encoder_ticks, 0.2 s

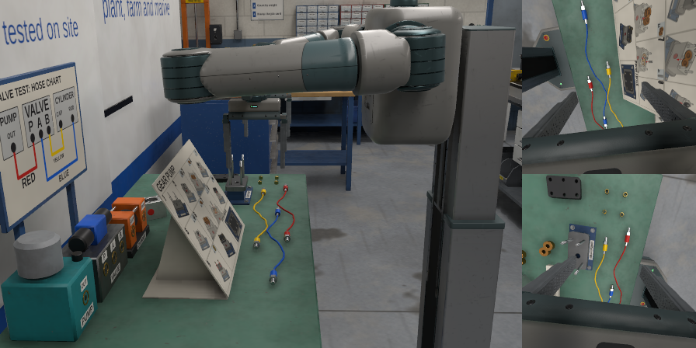R joints 74 89 -81 129 -94 85 131, 389 -477 217, 0 0 -100, -100 0 0, 128. L joints 87 8 -92 121 86 -90 23, 400 -61 229, 0 0 -100, 100 0 0, 128. Torso joints 800. Base. Camera 307 1303 607, 6 -96 -29, -100 -5 -2
2891,3061,1132,3521,973,3014,3533,128,3039,2135,1005,3421,3030,1027,2309,128,800,0,0,2048

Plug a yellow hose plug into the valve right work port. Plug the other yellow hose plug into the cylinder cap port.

2889,3060,1130,3520,971,3011,3533,128,3037,2136,1003,3420,3027,1027,2308,128,800,0,0,2048
